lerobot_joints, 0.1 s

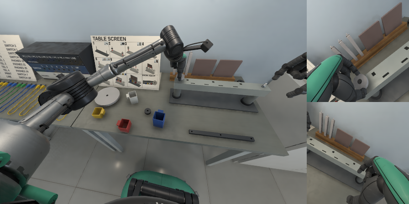R joints 55 91 -28 121 88 -66 34, 483 -320 248, -1 17 -98, 100 3 0, 41, tips 15 8 124, 15 85 126, 6 44 74, -10 41 66, -21 39 60. L joints 81 22 -65 91 44 -79 56, 608 -17 157, -2 -14 -99, -99 12 0, 21, tips 15 -21 124, 15 -68 125, 7 -45 63, -10 -43 56, -22 -42 51. Torso joints 180. Base. Head 12 40. Camera 170 17 478, 60 16 -78, 20 -98 -4
{"right_j1.pos": 55.1, "right_j2.pos": 91.5, "right_j3.pos": -28.3, "right_j4.pos": 121.4, "right_j5.pos": 87.8, "right_j6.pos": -65.7, "right_j7.pos": 34.1, "right_grip.pos": 43, "right_thumb_x.pos": 15.4, "right_thumb_y.pos": 7.9, "right_thumb_z.pos": 124.4, "right_index_x.pos": 14.9, "right_index_y.pos": 85.3, "right_index_z.pos": 125.8, "right_middle_x.pos": 6.4, "right_middle_y.pos": 43.6, "right_middle_z.pos": 73.7, "right_ring_x.pos": -9.7, "right_ring_y.pos": 40.5, "right_ring_z.pos": 65.9, "right_little_x.pos": -21.5, "right_little_y.pos": 38.7, "right_little_z.pos": 59.6, "left_j1.pos": 81.3, "left_j2.pos": 21.9, "left_j3.pos": -65.0, "left_j4.pos": 91.1, "left_j5.pos": 44.5, "left_j6.pos": -78.8, "left_j7.pos": 56.4, "left_grip.pos": 22, "left_thumb_x.pos": 14.9, "left_thumb_y.pos": -20.5, "left_thumb_z.pos": 124.4, "left_index_x.pos": 15.2, "left_index_y.pos": -67.6, "left_index_z.pos": 125.4, "left_middle_x.pos": 6.6, "left_middle_y.pos": -44.8, "left_middle_z.pos": 62.9, "left_ring_x.pos": -10.0, "left_ring_y.pos": -43.2, "left_ring_z.pos": 55.8, "left_little_x.pos": -21.7, "left_little_y.pos": -41.5, "left_little_z.pos": 51.1, "t1.pos": 180.5, "forward.pos": 0.0, "left.pos": 0.0, "turn_left.pos": 0.0, "pan.pos": 11.9, "tilt.pos": 40.0}

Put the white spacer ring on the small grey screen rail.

{"right_j1.pos": 55.1, "right_j2.pos": 91.5, "right_j3.pos": -28.3, "right_j4.pos": 121.4, "right_j5.pos": 87.8, "right_j6.pos": -65.7, "right_j7.pos": 34.1, "right_grip.pos": 43, "right_thumb_x.pos": 15.4, "right_thumb_y.pos": 8.1, "right_thumb_z.pos": 124.4, "right_index_x.pos": 14.8, "right_index_y.pos": 85.4, "right_index_z.pos": 125.8, "right_middle_x.pos": 6.5, "right_middle_y.pos": 43.9, "right_middle_z.pos": 73.5, "right_ring_x.pos": -9.7, "right_ring_y.pos": 40.6, "right_ring_z.pos": 65.9, "right_little_x.pos": -21.3, "right_little_y.pos": 38.6, "right_little_z.pos": 59.6, "left_j1.pos": 80.7, "left_j2.pos": 22.0, "left_j3.pos": -65.3, "left_j4.pos": 91.3, "left_j5.pos": 43.9, "left_j6.pos": -78.4, "left_j7.pos": 56.6, "left_grip.pos": 6, "left_thumb_x.pos": 16.1, "left_thumb_y.pos": -33.6, "left_thumb_z.pos": 122.0, "left_index_x.pos": 16.5, "left_index_y.pos": -55.2, "left_index_z.pos": 122.2, "left_middle_x.pos": 6.6, "left_middle_y.pos": -44.8, "left_middle_z.pos": 62.8, "left_ring_x.pos": -10.4, "left_ring_y.pos": -42.6, "left_ring_z.pos": 56.0, "left_little_x.pos": -21.2, "left_little_y.pos": -41.5, "left_little_z.pos": 51.1, "t1.pos": 180.5, "forward.pos": 0.0, "left.pos": 0.0, "turn_left.pos": 0.0, "pan.pos": 11.9, "tilt.pos": 40.0}
